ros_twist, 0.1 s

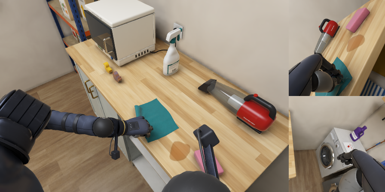R 546 75 1253, 0 0 -100, 100 0 0, 96, tips 15 -12 123, 21 106 124, 4 106 125, -13 107 122, -28 104 102. L 312 444 939, 17 34 -93, -92 -28 -27, 0, tips 14 -48 123, 22 -53 126, 4 -53 126, -12 -47 122, -27 -49 110. Camera 410 14 1651, -14 67 -73, 99 15 -5

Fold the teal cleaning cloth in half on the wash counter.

right_twist: {linear: {x: 0.000, y: 0.000, z: 0.000}, angular: {x: 0.00, y: 0.00, z: 0.00}}
right_gripper: {position: 0.096}
right_thumb: {thumb_x: 0.000, thumb_y: 0.000, thumb_z: 0.000}
right_index: {index_x: 0.000, index_y: 0.000, index_z: 0.000}
right_middle: {middle_x: 0.000, middle_y: 0.000, middle_z: 0.000}
right_ring: {ring_x: 0.000, ring_y: 0.000, ring_z: 0.000}
right_little: {little_x: 0.000, little_y: 0.000, little_z: 0.000}
left_twist: {linear: {x: -0.062, y: -0.048, z: -0.034}, angular: {x: -0.02, y: -0.68, z: 0.09}}
left_gripper: {position: 0.000}
left_thumb: {thumb_x: 0.000, thumb_y: 0.000, thumb_z: 0.000}
left_index: {index_x: 0.000, index_y: 0.000, index_z: 0.000}
left_middle: {middle_x: 0.000, middle_y: 0.000, middle_z: 0.000}
left_ring: {ring_x: 0.000, ring_y: 0.000, ring_z: 0.000}
left_little: {little_x: 0.000, little_y: 0.000, little_z: 0.000}
